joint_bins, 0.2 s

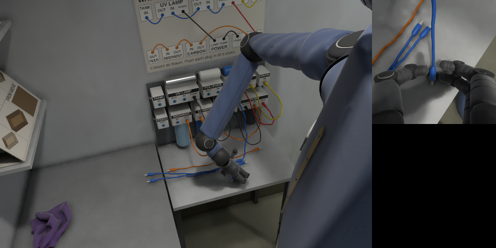R joints 67 51 -125 99 -69 -34 -16, 455 -540 739, -14 -46 -88, -95 30 0, 22, tips 0 -23 159, 15 21 160, -15 22 160. Torso joints 934. Base. Camera 152 473 1883, 38 -70 -61, -91 -41 -9

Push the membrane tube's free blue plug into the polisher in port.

128 128 128 128 128 128 128 22 128 132 128 128 124 127 128 124 128 128 128 128 128
